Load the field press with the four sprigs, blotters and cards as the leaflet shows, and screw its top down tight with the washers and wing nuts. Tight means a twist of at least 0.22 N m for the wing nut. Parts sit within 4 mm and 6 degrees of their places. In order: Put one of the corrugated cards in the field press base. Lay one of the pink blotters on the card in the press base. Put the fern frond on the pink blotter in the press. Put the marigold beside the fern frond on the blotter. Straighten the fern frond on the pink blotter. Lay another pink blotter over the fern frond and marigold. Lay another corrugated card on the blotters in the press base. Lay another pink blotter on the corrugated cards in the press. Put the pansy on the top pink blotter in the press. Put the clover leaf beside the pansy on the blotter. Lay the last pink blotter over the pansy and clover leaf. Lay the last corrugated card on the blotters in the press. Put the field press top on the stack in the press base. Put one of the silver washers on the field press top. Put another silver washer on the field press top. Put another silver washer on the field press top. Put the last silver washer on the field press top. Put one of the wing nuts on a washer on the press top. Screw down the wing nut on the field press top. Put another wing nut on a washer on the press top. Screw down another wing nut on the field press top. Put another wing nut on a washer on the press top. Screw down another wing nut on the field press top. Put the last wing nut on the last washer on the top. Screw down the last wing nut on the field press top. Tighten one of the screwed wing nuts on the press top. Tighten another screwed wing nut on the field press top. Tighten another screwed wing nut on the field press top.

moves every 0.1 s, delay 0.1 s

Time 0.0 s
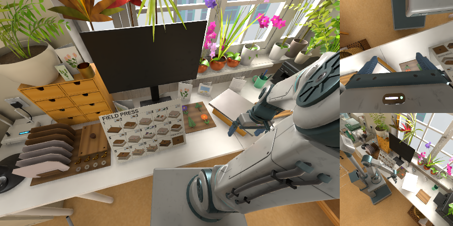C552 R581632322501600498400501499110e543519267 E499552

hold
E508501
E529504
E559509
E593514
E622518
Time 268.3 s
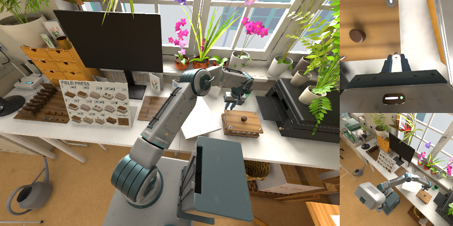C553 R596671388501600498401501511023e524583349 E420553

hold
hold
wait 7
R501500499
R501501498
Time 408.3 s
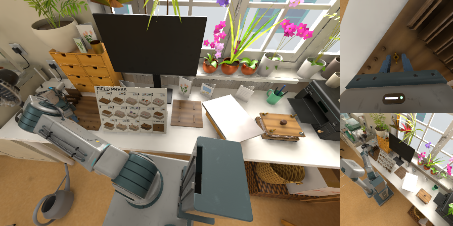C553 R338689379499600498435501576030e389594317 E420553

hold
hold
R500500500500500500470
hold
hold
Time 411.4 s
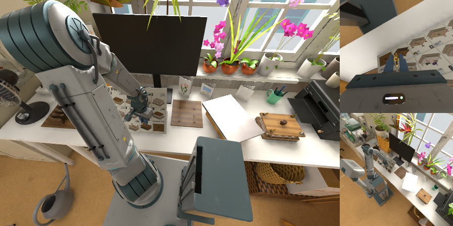C553 R466659353499600498409500542015e453527309 E420553

R570499501500495500500
R571499503500495500500
R572498505500494499500
R572497504500494499500
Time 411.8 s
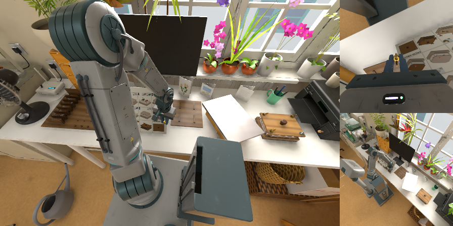C553 R496658353499600498407500536015e467528315 E420553

R572497503500495499500
R572497502500495499500
R571497502500494499500
R570498503500494500500
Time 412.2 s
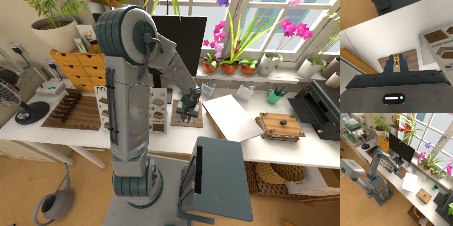C553 R529657355500600498404500527015e484533325 E420553

R570499505501495500500
R571500506501495500500
R571500506500494499500e540526516
R569500504500494499500e539527514
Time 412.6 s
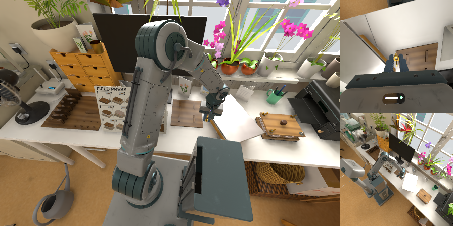C553 R555656357499600498402500520015e497540330 E420553

R564499503500495499500
R551499502501496499500
R535499502501497499500
R517499501
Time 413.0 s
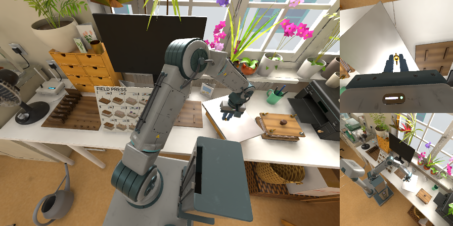C553 R581656358500600498401500513015e513550334 E420553

hold
R500500500500500500500
hold
hold
hold
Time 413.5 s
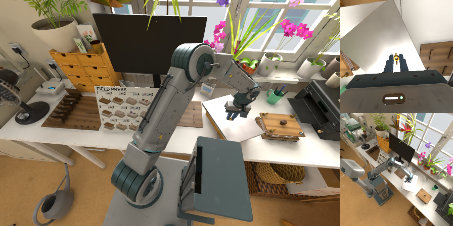C553 R586656358500600498401500511015e516552334 E420553

R499499501 B495500500
B487500500
R501500500 B477500500
B468500501
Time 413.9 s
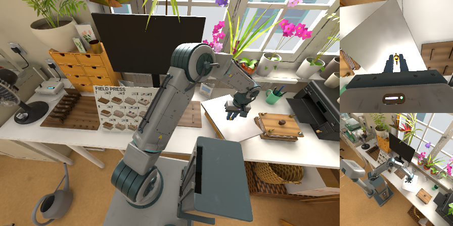C553 R586656359500600498401501511015e515552334 E420553

B459500502
B451500503
B444500503
B439500503
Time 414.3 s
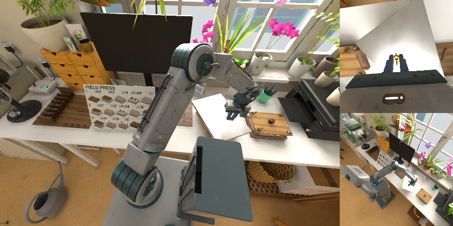C553 R586656358500600498401501511015e513552334 E420553

B434500503
B430500504
B427500504
B427499504
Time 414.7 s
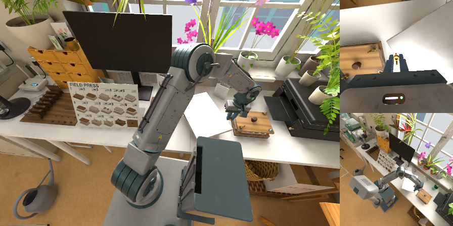C553 R586656358500600498401500511015e516552334 E420553

B427500504
B429500503
B432500502
B437500503
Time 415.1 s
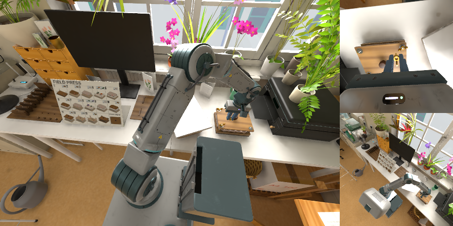C553 R585656358500600498401500511015e512552335 E420553

B442500503
B448500503
B456500503
B464500502
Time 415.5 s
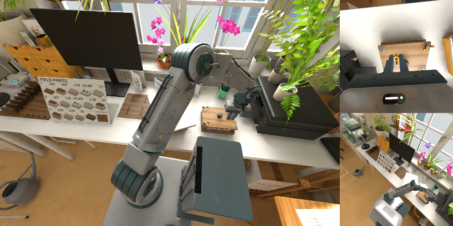C553 R585656358500600498401500511015e515552334 E420553

B473500501
B483500500
B492500500
hold
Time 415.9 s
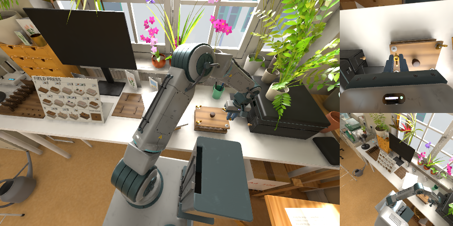C553 R585656358500600498401500511015e515552334 E420553

hold
hold
hold
R503509499
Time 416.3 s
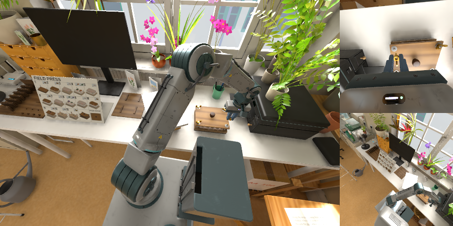C553 R586656358500600498401500511015e516552334 E420553

R506518498500501500500
R506523498
R504522499
R502519499
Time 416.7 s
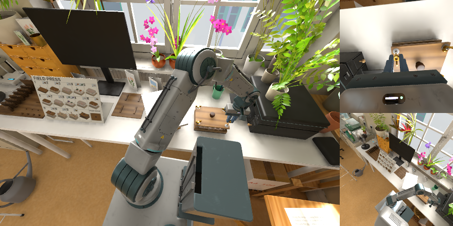C553 R587663358500600498401500512015e518556335 E420553

R501516499
R500509500
hold
hold
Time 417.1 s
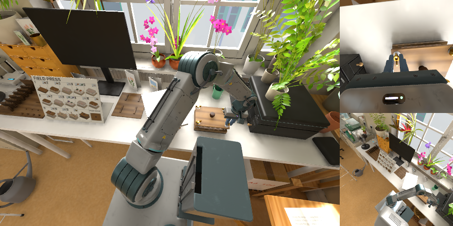C553 R588669358500600498401500512015e521559337 E420553

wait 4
R499500500
R498501501
R498504501
R499507500
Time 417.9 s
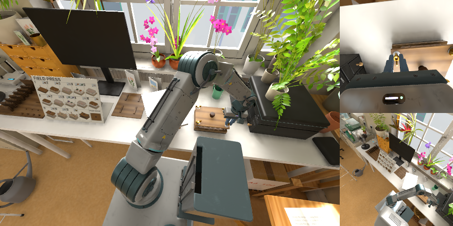C553 R587669358500600498401500512015e521559337 E420553

R500508499
R500507499
R500505500
hold
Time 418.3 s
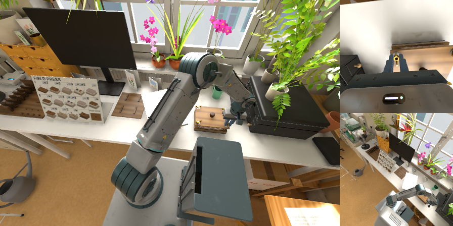C553 R587672358500600498401501512015e521560337 E420553

hold
hold
R499499500500500500527
hold
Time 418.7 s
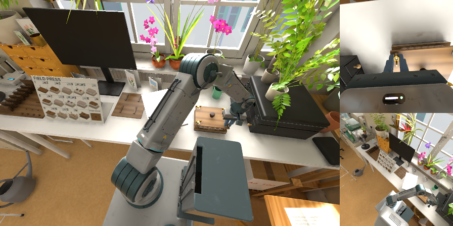C553 R587673358500600498401500512015e522561337 E420553

hold
hold
R501500500
R504495500
R507491501
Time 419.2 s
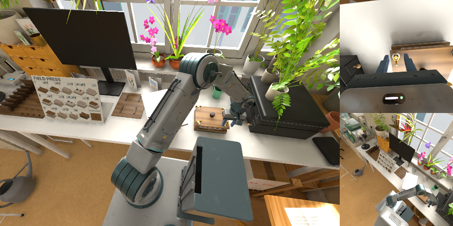C553 R587672358500600498401500512042e522561337 E420553

R510493511
R512498519
R518501515
R521500502
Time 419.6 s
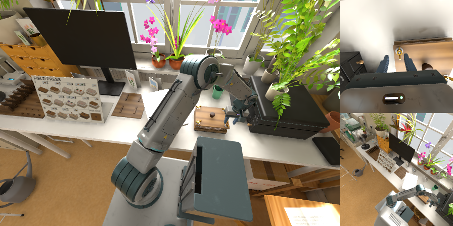C553 R591670362500600498401500512042e523563338 E420553

R519499487
R514500477
R503500472
R492500472
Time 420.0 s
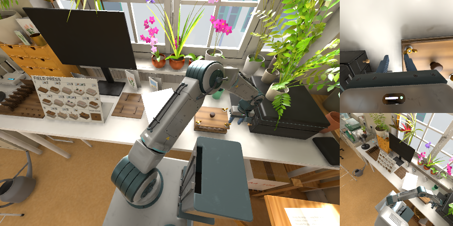C553 R598670359500600498401500512043e528566336 E420553

R482500482
R476500495
R478500511
R484500521
